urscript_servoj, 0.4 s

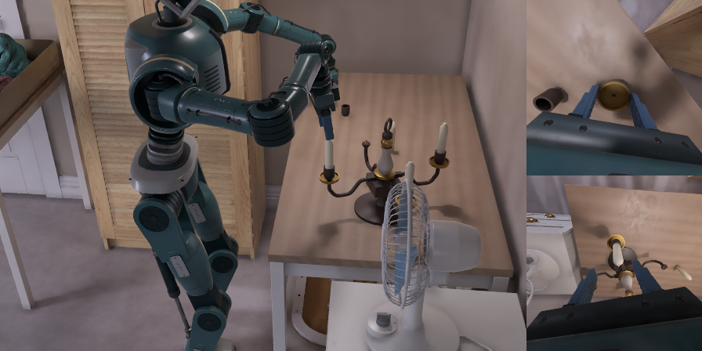R joints 96 38 -86 115 -91 91 -115, 422 -107 1110, 17 3 -99, -21 98 0, 64. L joints 57 67 -83 54 94 -64 12, 425 594 845, 0 0 -100, -46 89 0, 55. Torso joints 482. Base. Camera 398 -1610 1940, -8 84 -54, 100 7 -3
servoj([1.6754, 0.6556, -1.4958, 2.0093, -1.5918, 1.5920, -1.9996]) # right
rq_move(108) # right
servoj([0.9965, 1.1653, -1.4421, 0.9371, 1.6334, -1.1177, 0.2152]) # left
rq_move(127) # left
set_torso([0.482])
set_base([0.000, 0.000, 0.0000])

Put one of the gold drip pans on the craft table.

servoj([0.9765, 1.1377, -1.4386, 0.8956, 1.6417, -1.0999, 0.1969]) # left
rq_move(132) # left
set_base([0.000, 0.000, -0.0001])
